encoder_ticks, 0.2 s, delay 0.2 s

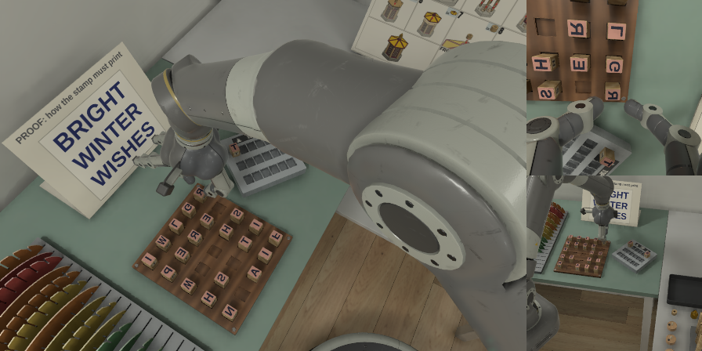R joints -22 45 -11 88 -2 51 -37, 675 162 64, 6 3 -100, 87 49 7, 24, tips 0 -25 176, 30 125 157, 0 23 178, -30 125 157. Torso joints 755. Camera 310 263 749, 40 -28 -87, -51 -86 5
1801,2564,1928,3046,2029,2633,1631,24,0,-25,176,30,125,157,0,23,178,-30,125,157,755

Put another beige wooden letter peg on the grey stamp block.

1799,2570,1929,3047,2034,2625,1640,25,0,-24,175,30,125,157,0,23,178,-30,125,156,755
